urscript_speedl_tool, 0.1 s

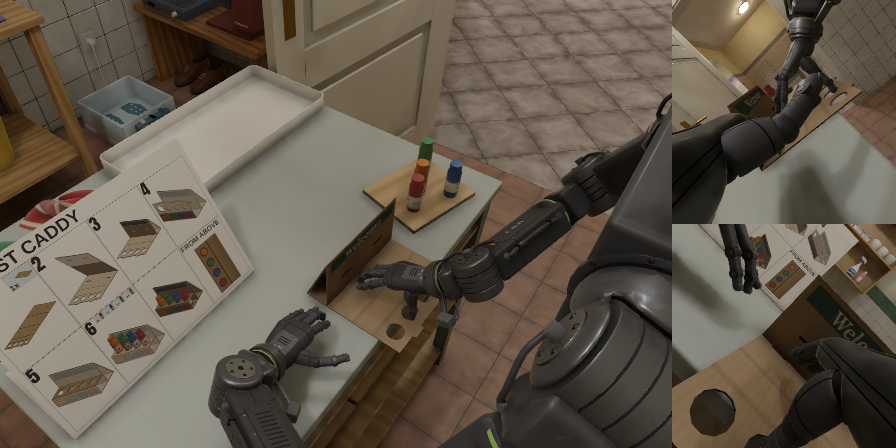R 108 817 585, -21 97 11, -86 -23 45, 81, tips 14 -9 103, 19 102 98, 4 107 101, -12 103 97, -24 88 86. L -37 809 480, 22 91 36, -47 42 -77, 27, tips 87 -55 51, 18 -92 103, 4 -98 105, -12 -103 99, -29 -88 86. Base. Camera 838, 1 72 69, 100 -1 0

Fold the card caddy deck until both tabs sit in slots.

speedl(in_tool([0.000, 0.000, 0.000, 0.00, 0.00, 0.00]), a=5) # right
rq_move(0) # right
set_thumb([0.000, 0.000, 0.000]) # right
set_index([0.000, 0.000, 0.000]) # right
set_middle([0.000, 0.000, 0.000]) # right
set_ring([0.000, 0.000, 0.000]) # right
set_little([0.000, 0.000, 0.000]) # right
speedl(in_tool([0.000, 0.000, 0.000, 0.00, 0.00, 0.00]), a=5) # left
rq_move(141) # left
set_thumb([0.027, 0.038, -0.020]) # left
set_index([0.000, -0.023, 0.001]) # left
set_middle([0.000, 0.017, 0.002]) # left
set_ring([0.000, 0.000, 0.000]) # left
set_little([0.002, 0.041, 0.014]) # left
set_base([0.000, 0.000, 0.00])
